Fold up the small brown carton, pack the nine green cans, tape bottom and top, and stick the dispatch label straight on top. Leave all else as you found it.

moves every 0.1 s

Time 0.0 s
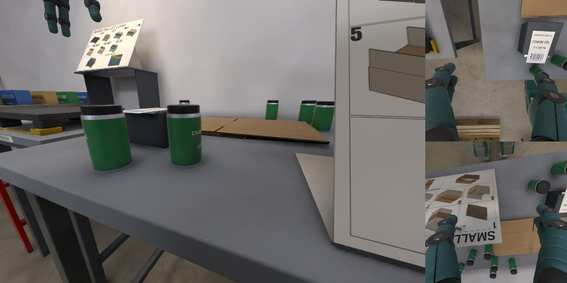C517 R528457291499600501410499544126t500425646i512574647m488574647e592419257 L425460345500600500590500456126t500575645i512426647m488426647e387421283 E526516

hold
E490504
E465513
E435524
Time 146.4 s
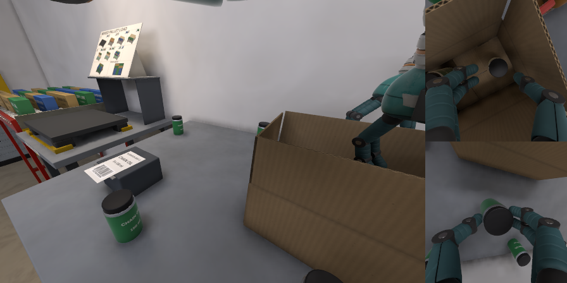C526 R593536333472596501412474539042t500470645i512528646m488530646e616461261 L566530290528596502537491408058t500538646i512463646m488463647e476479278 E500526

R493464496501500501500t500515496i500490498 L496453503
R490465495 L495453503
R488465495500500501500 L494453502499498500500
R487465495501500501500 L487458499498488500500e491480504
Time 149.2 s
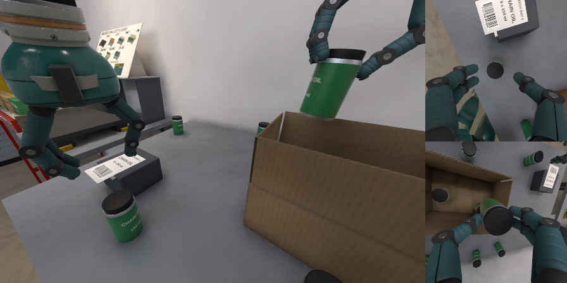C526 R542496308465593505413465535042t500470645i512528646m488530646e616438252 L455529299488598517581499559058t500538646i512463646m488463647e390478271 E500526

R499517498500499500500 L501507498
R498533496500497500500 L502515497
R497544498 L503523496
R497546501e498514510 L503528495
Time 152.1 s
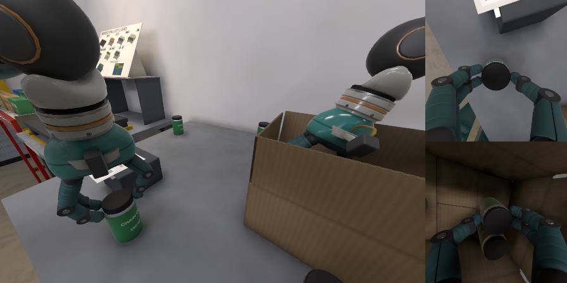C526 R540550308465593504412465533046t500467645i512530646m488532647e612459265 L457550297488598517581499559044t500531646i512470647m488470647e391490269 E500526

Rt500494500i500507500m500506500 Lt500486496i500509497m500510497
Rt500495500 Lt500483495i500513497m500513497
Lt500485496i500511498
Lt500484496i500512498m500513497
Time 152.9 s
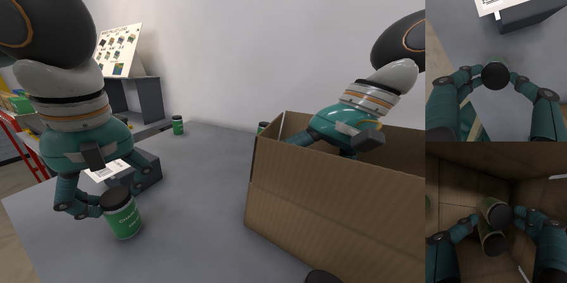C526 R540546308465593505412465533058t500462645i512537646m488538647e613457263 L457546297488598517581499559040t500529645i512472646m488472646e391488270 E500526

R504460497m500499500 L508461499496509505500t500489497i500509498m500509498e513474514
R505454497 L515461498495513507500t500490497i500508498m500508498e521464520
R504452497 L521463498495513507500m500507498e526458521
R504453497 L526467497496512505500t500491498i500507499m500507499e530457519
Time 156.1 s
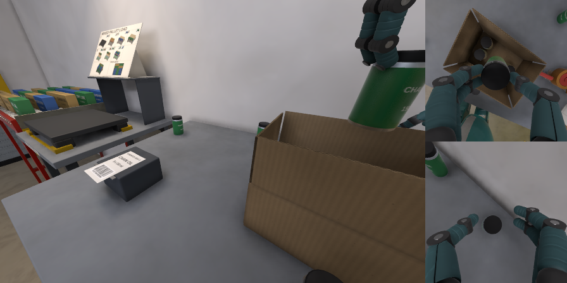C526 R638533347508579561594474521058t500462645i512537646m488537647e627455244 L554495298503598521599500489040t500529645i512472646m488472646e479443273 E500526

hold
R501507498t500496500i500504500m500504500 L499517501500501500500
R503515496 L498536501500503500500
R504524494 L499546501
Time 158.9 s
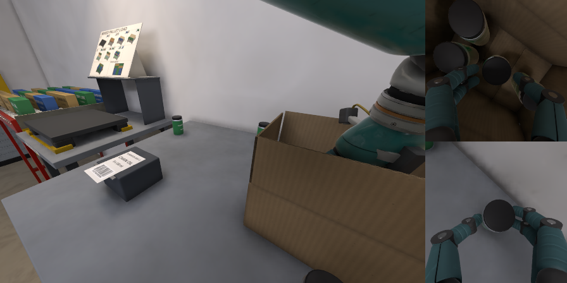C526 R640554345508579561594474521043t500470645i512532646m488529646e626465248 L553549299503598521599500486057t500537646i512464647m488464646e480473276 E500526

R500497500 L500498500
R500486500 L500489500
R498471501501499500500e503482491 L500477500
R485458501506491498500e506476484 L500464500
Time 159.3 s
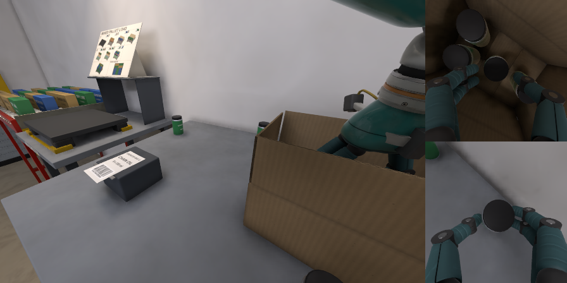C526 R639545345507578563594473523043t500469645i512531646m488529646e627461246 L553542299503598521599500486057t500538646i512464647m488464646e480469276 E500526

R471453500510483497500 L499456499
R459455499510480498500 L500452500
R452461498508481499500 L500452500
R449465496506481500500 L500453500
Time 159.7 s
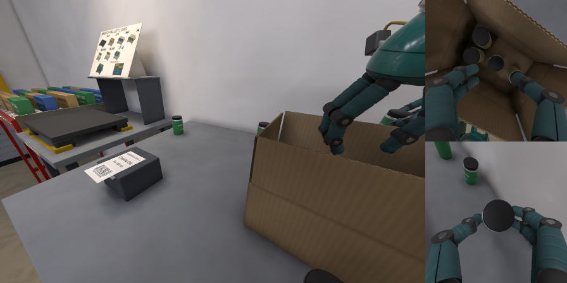C526 R620527345490568572583466544043t500469645i512531646m488529646e630454237 L553521299503598521599500486057t500538646i512464647m488463646e478458277 E500526

R448466493505480500500 L499454500
R448467488504480501500 L498461498
R449467485504479501500 L495471494
R450468481503478501500 L489484488
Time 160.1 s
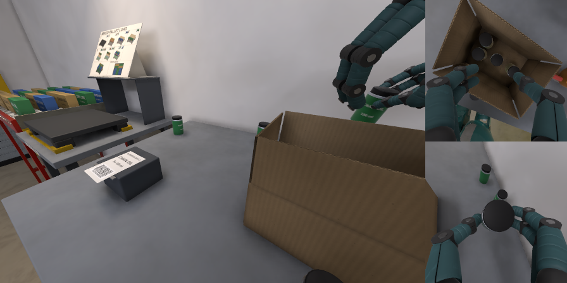C526 R600514340471564571569463562043t500469645i512531646m488529646e632451230 L552506297503598521599500486057t500538646i512464647m488463646e476448276 E500526

R450469478502478501500 L483495483
R451471475501477501500 L480502481
R452472472500477500500e500492495 L480506481
R453474469500476500500 L480509481
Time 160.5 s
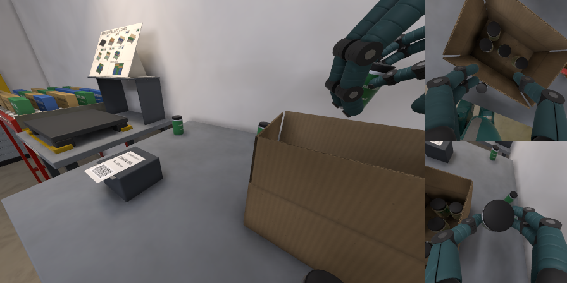C526 R576500327447563556541461583043t500469645i512531646m488529646e632449226 L543507289503598522599500486057t500538646i512464647m488463646e468446279 E500526

R454476467500475500500 L480509480
R454480464499473499500 L481508480
R454482463499472498500 L481508480
R454488462498470497500 L480507480
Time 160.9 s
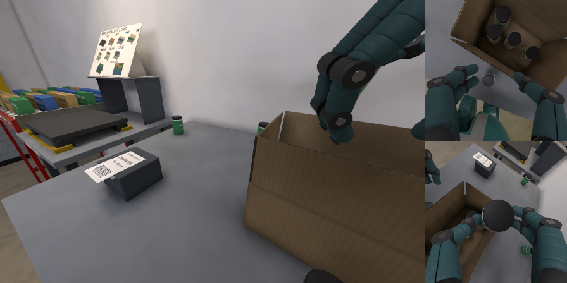C526 R558492313432565535509461592043t500469645i512531646m488529646e632447227 L536510281503598522599500486057t500538646i512464647m488463646e461445281 E500526

R455494463498468496500 L479504480499500500500
R461503468499466495500e488500532 L479502480
R469510475500466494500 L480502480
R481514485500472494500 L484501483
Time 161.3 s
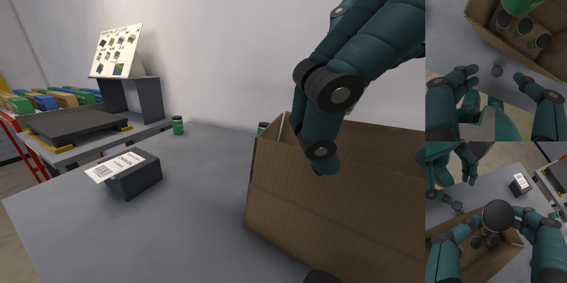C526 R539494298431572495456464582043t500469645i512531646m488529646e627448240 L526512271504598521599499486057t500538646i512464647m488463646e454444283 E500526

R491516493500479495500 L489500488
R497510498500489498500 L494499494
hold
L500500499
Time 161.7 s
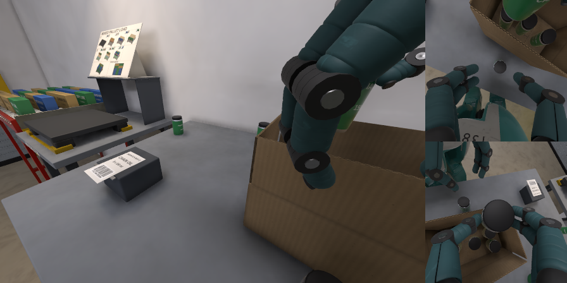C526 R538498296434574485444465575043t500469645i512531646m488529646e624450247 L523511269503598521599500486057t500538646i512464647m488463646e452444283 E500526

R500499500500500500500
hold
R499502501
R495515504
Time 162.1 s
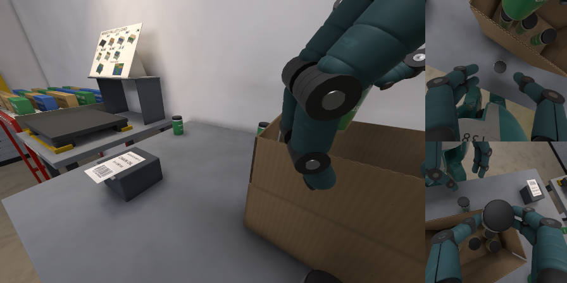C526 R538499297434574485444465575043t500469645i512531646m488529646e624450248 L523512269503598521599500486057t500538646i512464647m488463646e452444283 E500526

R491531507500501500500
R491542504e496513512
R493546500
R494546498
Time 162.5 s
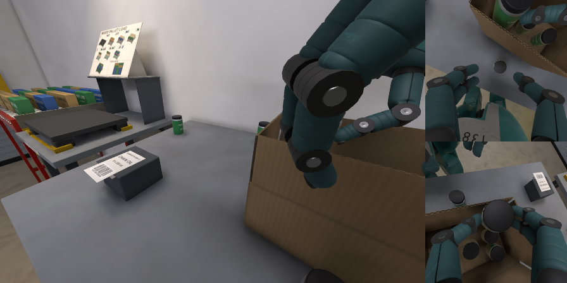C526 R534514298434574485444466575043t500469645i512531646m488529646e622456253 L523511269503598521599500486057t500538646i512464647m488463646e452444283 E500526

R495544498
R496540499
R498536500e496515507
R499534500e496514506
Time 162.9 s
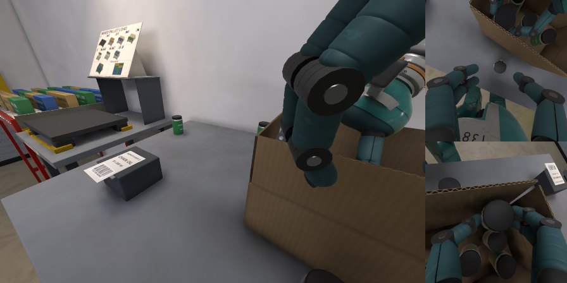C526 R532533298434574485444465575043t500469645i512531646m488529646e620464257 L523511269503598521599500486057t500538646i512464647m488463646e452444283 E500526

R498533500e496516506
R499532499e496516505
R500528500
R499521500
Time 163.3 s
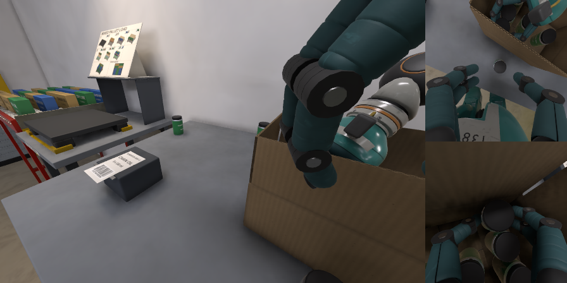C526 R532547298434574485444465575043t500469645i512531646m488529646e618471259 L523511269503598521599500486057t500538646i512464647m488463646e452444283 E500526

R499517499
R500509500
hold
hold
hold
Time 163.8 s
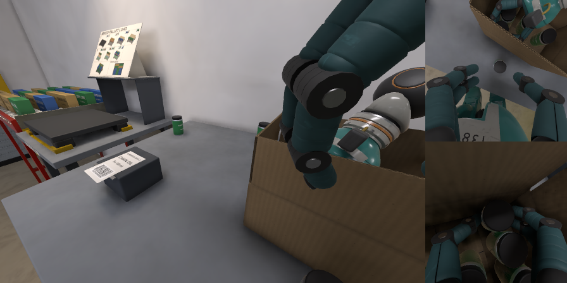C526 R532551298434574485444465575043t500469645i512531647m488529646e618474260 L523511269503598521599500486057t500538646i512464647m488463646e452444283 E500526

R500500499t500509498i500493499m500494499 Lt500504500i500495500m500496500
Rt500501500i500499500m500499500
Rt500499500i500501500m500502500 Lt500504500m500496500
Rt500497500i500503500m500503500
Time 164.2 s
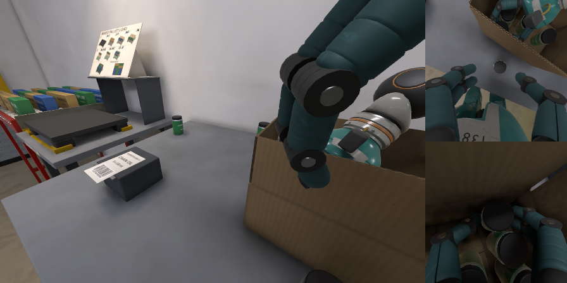C526 R532551298434574486444465575046t500467645i512532647m488530646e618474259 L523511269503598521599500486064t500541646i512459647m488460646e452444283 E500526

Rt500497500i500504500m500504500
Rt500495500i500505500m500506500
hold
hold
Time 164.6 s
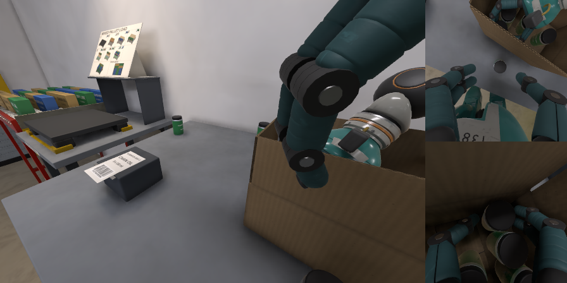C526 R532551298434574485444465575057t500463645i512537647m488536646e618474260 L523511269503598521599500486066t500542646i512459647m488459646e452444283 E500526

hold
hold
R501494500 L493499504499501502500
R502483499 L481498512498505504500
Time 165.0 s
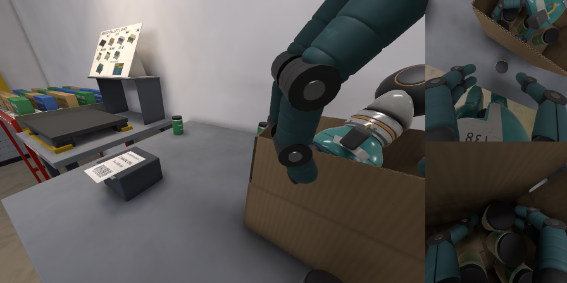C526 R532550298434574485444465575058t500462645i512538647m488536646e618474259 L522511269502598520599501485066t500542646i512459647m488459646e451444283 E500526

R504470499 L466497521497508506500
R505459499i500499500e507475491 L452498526497511509500
R506454500 L445500529497512510500
R506452501500500500500 L442503528497512509500
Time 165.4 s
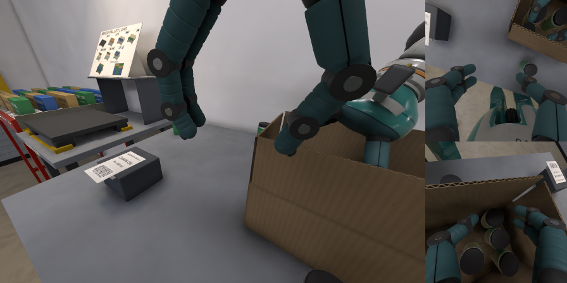C526 R535532297435574486444465575058t500462645i512537647m488537646e621464255 L500511282493598516594512468066t500542646i512459647m488459646e434445284 E500526

R507452501 L441506527497511508500
R507452501 L441507526498511507500
R505462500e502482492 L441508525498510507500
R502480500 L440509523499510507500
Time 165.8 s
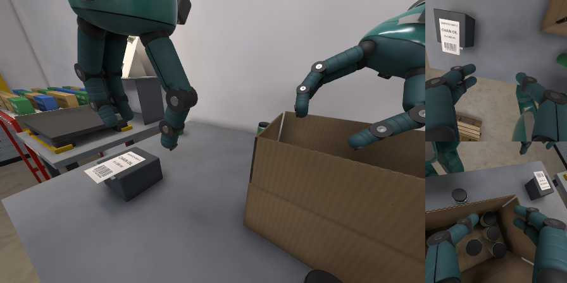C526 R537513298434574486444465575058t500462645i512537647m488537646e623456250 L473514293485598515586520453066t500542646i512459647m488459646e411448280 E500526

R500492501 L440510523499509506500
R500496500 L441510523498509505500
R500495500 L440510522498509505500e461503476
R500495500 L440511522499509505500e465502474
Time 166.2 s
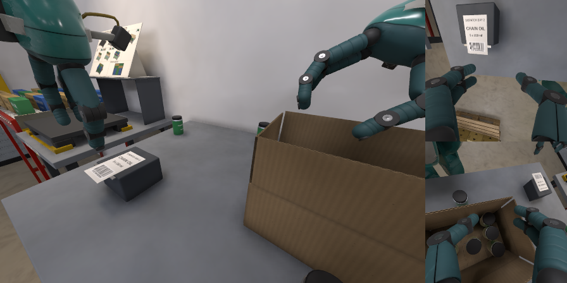C526 R537511298434574486444465576058t500462645i512537647m488537646e623454250 L447519303480597514577525441066t500542646i512459647m488459646e392450270 E500526

R500496500 L440511522499510505500e468504474
R500495501 L440510522499510505500e472503474
R500497500 L440512520498510505500
R500495500 L440509521499510505500
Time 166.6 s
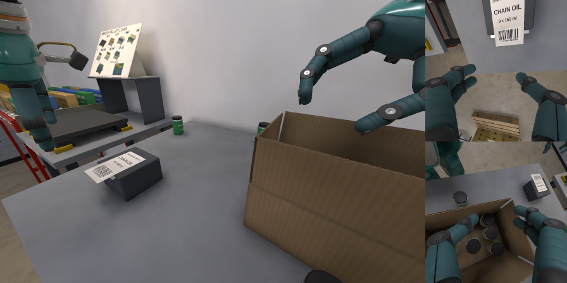C526 R537509298434574486444465575058t500462645i512537647m488537646e623454250 L420523312475596515565528430066t500542646i512459647m488459646e379452259 E500526

R500495500 L440510521498510505500
R500495500 L439510520498511505500
R500495500 L439510520498512505500
R500495500 L439509520498512505500
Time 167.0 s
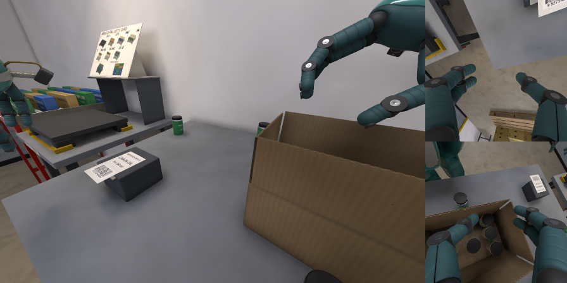C526 R537507298434574486444465575058t500462645i512537647m488537646e623453250 L393528322471594516551530419066t500542646i512459647m488459646e372454251 E500526

R500495500 L440508520498512505500
R500496500 L439507520497513505500e497503496
R500496500 L439506520497515506500e499503500
R500495501 L439505520497516506500
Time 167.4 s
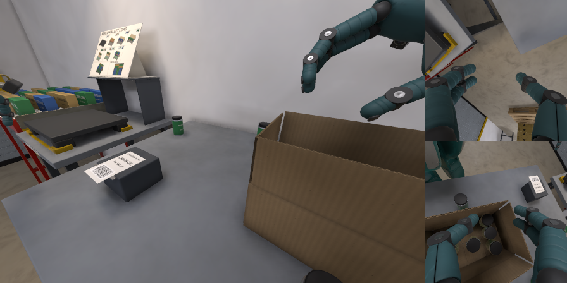C526 R537505298434574486444465576058t500462645i512537647m488537646e623452249 L367531331468593518531529409066t500542646i512459647m488459646e371456249 E500526

R500496500 L445505517496514505500
R500496500 L456502515497511504500
R500498500 L473501510498508503500
L489500504
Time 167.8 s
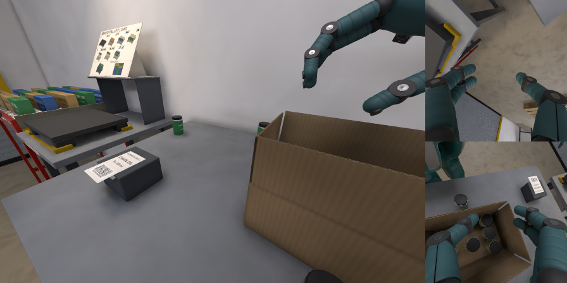C526 R537504298434574486444465576058t500462645i512537647m488537646e623452249 L350532336466592519516525405066t500542646i512459647m488459646e372460252 E500526

hold
hold
hold
R500500500 B500500498
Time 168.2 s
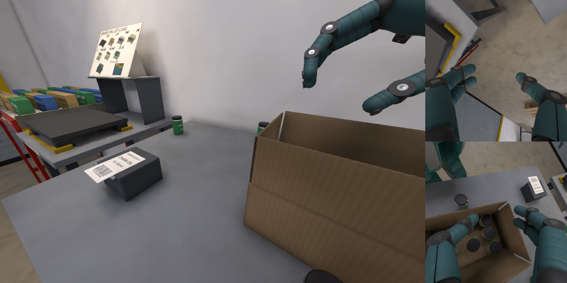C526 R537504298434574486444465575058t500462645i512537647m488537646e623452249 L350532336466592519516526405066t500542646i512459647m488459646e372460252 E500526

B500502493
B499504485
B499505477
L500500500 B499507470
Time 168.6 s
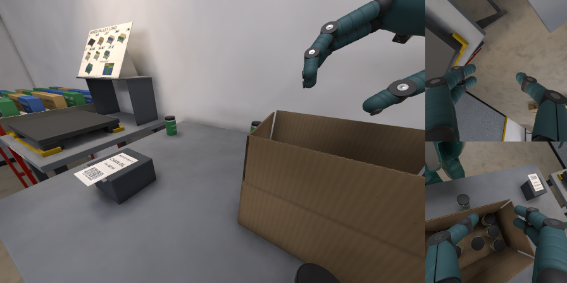C526 R537504298434574486444465575058t500462645i512537647m488537646e623452251 L350532336466592519516526405066t500542646i512459647m488459646e372460251 E500526

B499509463
B499511456
B499513450
B498514444
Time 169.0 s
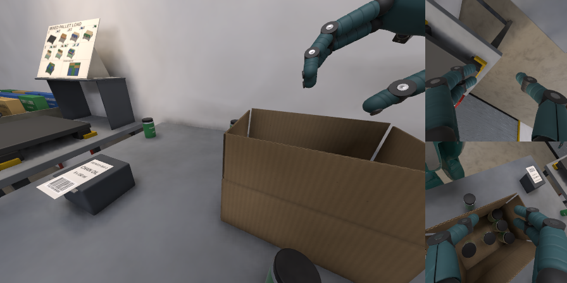C526 R537504298434574486444465576058t500462645i512537647m488537646e623452252 L350532336466592519516526405066t500542646i512459647m488459646e372460250 E500526

B498515438
B499516433
B499517429
B498518425
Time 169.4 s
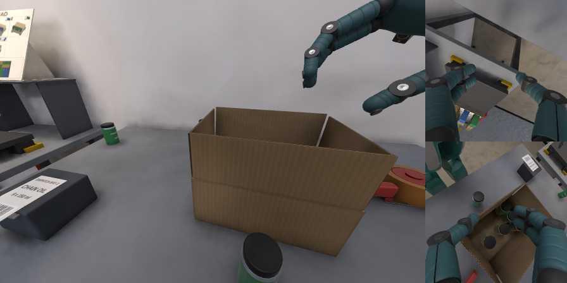C526 R537504298434574486445465576058t500462645i512537647m488537646e623452253 L350532336466592519516526405066t500542646i512459647m488459646e372460249 E500526

B498519422
B498520420
B498520418
B499520418
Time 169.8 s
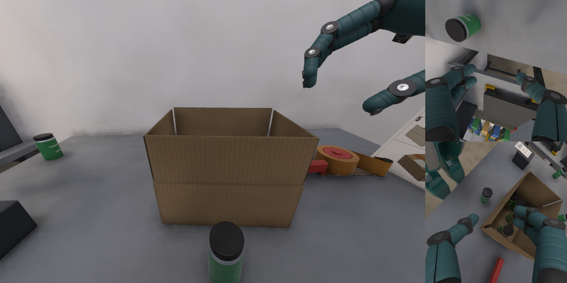C526 R537504298434574486445465575058t500462645i512537647m488537646e623452253 L350532336466592519516526405066t500542646i512459647m488459646e372460249 E500526

B499520417
B498520418
B498519419
B498519422
